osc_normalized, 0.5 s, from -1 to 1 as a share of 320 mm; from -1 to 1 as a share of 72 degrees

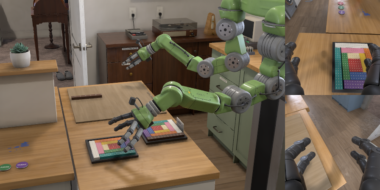R 511 -604 1018, 73 -39 -56, -47 -88 0, 88, tips 18 -55 147, 18 49 147, -18 51 147, -18 -50 147. L 762 280 1007, 82 0 -57, 0 -100 1, 126, tips 18 83 141, 18 -83 141, -18 -83 141, -18 83 141. Base. Camera 1002 1492 1641, -25 -90 -36, -96 27 0

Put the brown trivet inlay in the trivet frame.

[0.359, 0.278, -0.040, -0.008, -0.007, 0.143, 0.18, 0.000, 0.045, 0.000, 0.000, -0.057, 0.000, 0.000, -0.056, 0.000, 0.000, 0.058, 0.000, -0.292, 0.266, 0.070, 0.005, 0.002, 0.000, -1.00, 0.000, 0.000, 0.000, 0.000, 0.000, 0.000, 0.000, 0.000, 0.000, 0.000, 0.000, 0.000, 0.000, 0.000, 0.000]
